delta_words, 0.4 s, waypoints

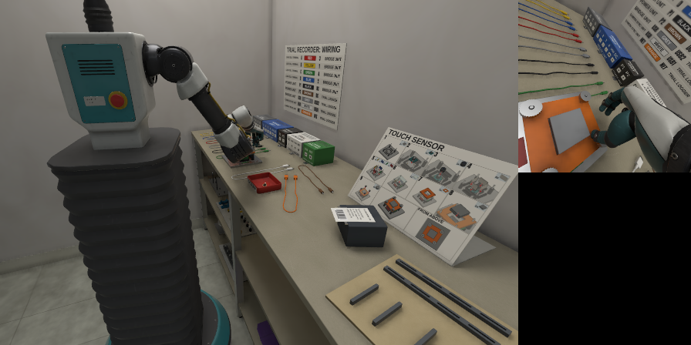R -37 457 1356, 3 100 7, 46 -8 88, 38, tips 18 16 125, 24 70 126, 6 70 126, -10 40 66, -21 39 60. Base. Camera 534, 0 41 91, 100 1 0

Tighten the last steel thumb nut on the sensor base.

R right 22 down 2 near 23 tipaway 0 close 12t496512498i500499500r500500500l500500500 B500500500
